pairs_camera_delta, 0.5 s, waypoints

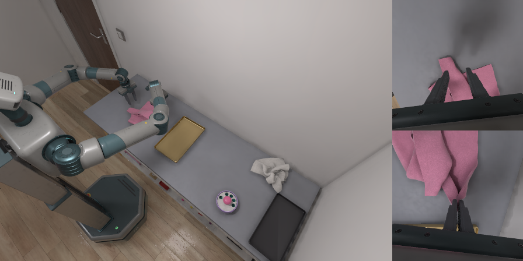R -246 -149 1544, 6 52 85, 66 -66 35, 5. L -488 -225 1595, 2 56 83, 67 -62 41, 45. Base. Camera 1283, -1 -56 -83

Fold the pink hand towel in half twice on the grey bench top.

R: position x=+0 y=+0 z=+0 rotation rx=+0.0 ry=+0.0 rz=-0.1 grip=-1 | L: position x=+42 y=-9 z=+25 rotation rx=-1.5 ry=-2.6 rz=-2.1 | base forward=+0 left=+0 turn_left=+0.0
